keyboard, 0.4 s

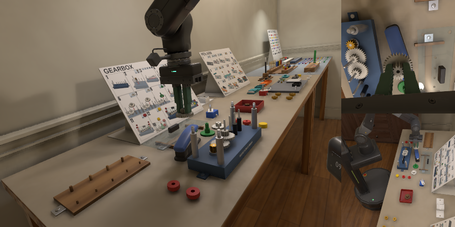R 18 155 571, 0 100 0, -77 0 63, 16. Base. Camera 287, -3 28 96, 99 12 0

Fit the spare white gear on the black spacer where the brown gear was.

> d85 r11 s9 e1 x8
